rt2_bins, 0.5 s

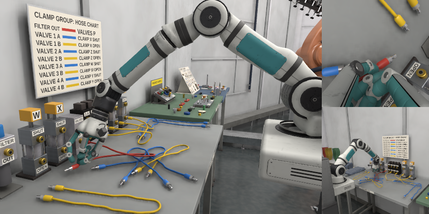R 708 233 40, 16 44 -88, 99 -7 15, 12, tips 0 -4 143, -20 7 93, 16 22 147, -6 9 148, 12 4 124. Base. Camera 159 806 393, 40 -89 -22, -91 -41 1

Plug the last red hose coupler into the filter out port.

0 128 128 128 128 128 128 255 128 128 129 128 128 128 128 128 128 128 128 128 128 128 128 128 128 128
